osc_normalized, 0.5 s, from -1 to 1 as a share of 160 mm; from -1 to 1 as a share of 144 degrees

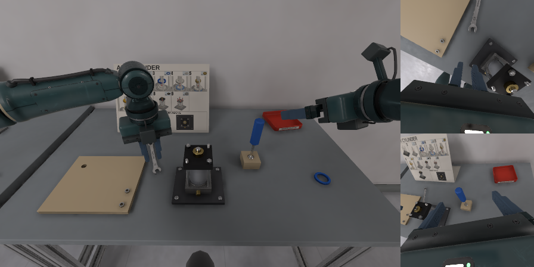R 483 -257 279, 77 28 -57, 34 -94 0, 110. L 454 129 157, 0 1 -100, 34 -94 -1, 21. Base. Head 0 38. Camera 116 0 495, 79 0 -62, 0 -100 0

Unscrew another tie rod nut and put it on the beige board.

[0.000, 0.000, 0.000, 0.000, 0.000, 0.000, -1.00, 0.192, -0.398, 0.166, -0.002, 0.000, -0.352, 0.62, 0.000, 0.000, 0.000, 0.000, 0.000]
